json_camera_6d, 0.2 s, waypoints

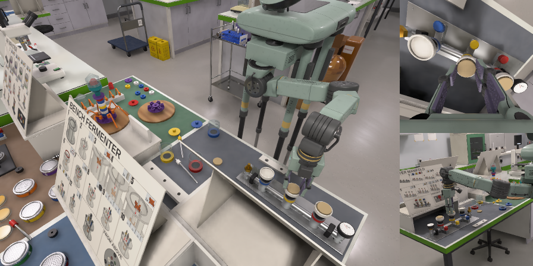R 308 172 715, 2 75 66, 94 22 -27, 39. Base. Camera 729, -2 -75 -66
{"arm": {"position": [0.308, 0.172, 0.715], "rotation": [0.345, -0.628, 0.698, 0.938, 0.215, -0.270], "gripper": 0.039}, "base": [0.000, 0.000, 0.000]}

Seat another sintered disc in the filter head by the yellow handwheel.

{"arm": {"position": [0.308, 0.174, 0.716], "rotation": [0.345, -0.628, 0.698, 0.938, 0.216, -0.270], "gripper": 0.029}, "base": [0.000, 0.000, 0.000]}
